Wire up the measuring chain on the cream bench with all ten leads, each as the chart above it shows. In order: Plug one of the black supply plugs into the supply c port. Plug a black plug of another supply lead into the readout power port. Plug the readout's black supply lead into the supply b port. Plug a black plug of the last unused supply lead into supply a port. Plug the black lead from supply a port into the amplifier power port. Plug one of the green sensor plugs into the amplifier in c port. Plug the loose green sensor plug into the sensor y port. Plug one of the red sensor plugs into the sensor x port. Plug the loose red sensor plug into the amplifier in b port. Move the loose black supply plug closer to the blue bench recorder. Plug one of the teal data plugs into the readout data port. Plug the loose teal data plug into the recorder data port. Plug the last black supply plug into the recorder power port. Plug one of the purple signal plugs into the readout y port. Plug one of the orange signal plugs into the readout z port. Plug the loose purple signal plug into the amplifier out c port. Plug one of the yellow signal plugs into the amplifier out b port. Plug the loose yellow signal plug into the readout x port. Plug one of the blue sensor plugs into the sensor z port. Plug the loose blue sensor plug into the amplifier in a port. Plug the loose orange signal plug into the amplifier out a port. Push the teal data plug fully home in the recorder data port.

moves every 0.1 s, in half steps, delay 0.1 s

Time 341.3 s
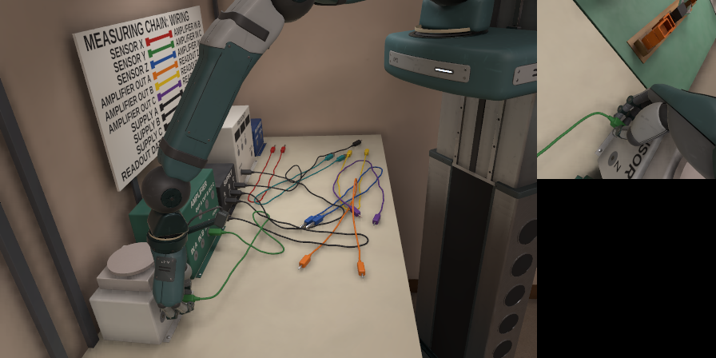C526 R448629395495585553479551417007t519535624i530556625m509558626e505504418

R470496501t501537480i490485493m495480489
hold
R487496499t502537481i494483492
R498496499
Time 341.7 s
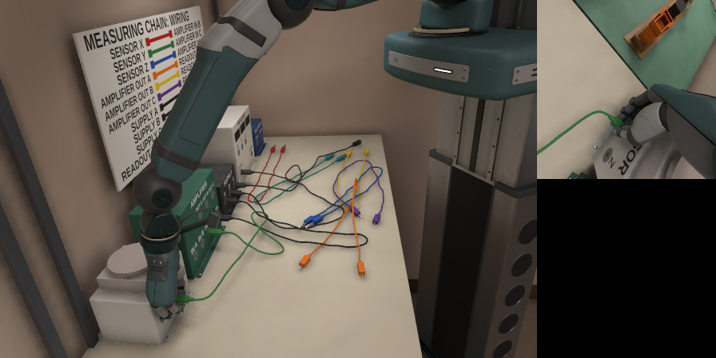C526 R446629395495584553480552417008t519535624i525558625m510558626e505506418

R509496499
R511498500
R509498499
hold
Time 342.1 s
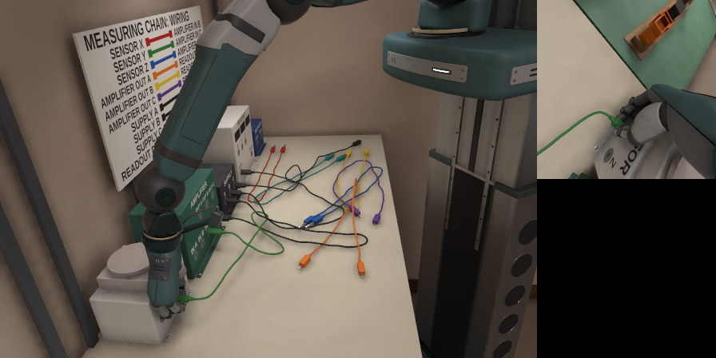C526 R446629395495585553479551416007t517536624i525557625m510559626e505503418

R507498498
Rt501528487i496487495m496483491
R504498500t500510497i499496499m498494498
R500500500t500499500i500501500m500501500
